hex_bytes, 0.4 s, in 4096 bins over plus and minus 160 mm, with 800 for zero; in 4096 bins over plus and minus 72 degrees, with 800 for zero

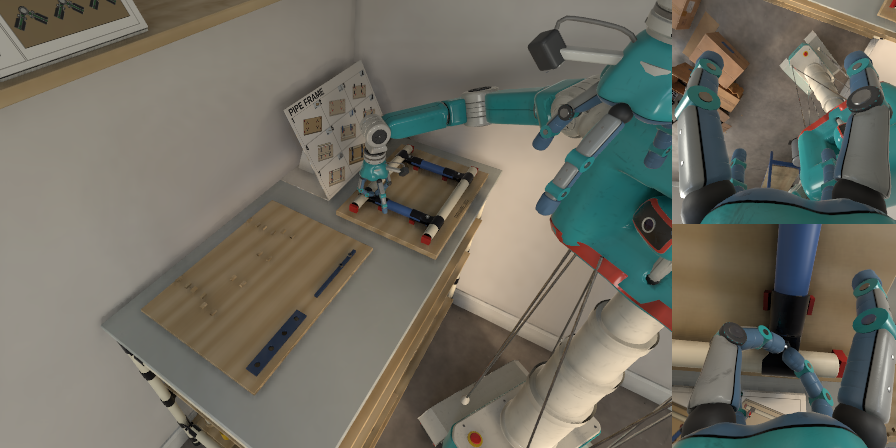R 117 767 911, 6 100 -4, -95 5 -31, 3, tips 0 -9 112, 78 0 120, 0 8 110, -83 0 119. L 248 225 291, 0 100 0, -45 0 89, 126, tips 0 73 123, 73 0 123, 0 -73 123, -73 0 123. Base. Camera 1616, 0 70 72, 100 0 0

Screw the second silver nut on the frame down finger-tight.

8068047C27FF7F6621F0F8007108B781E8007F18009198E97EC8007EA800800800800800800000800800800800800800800800800800800800800800800
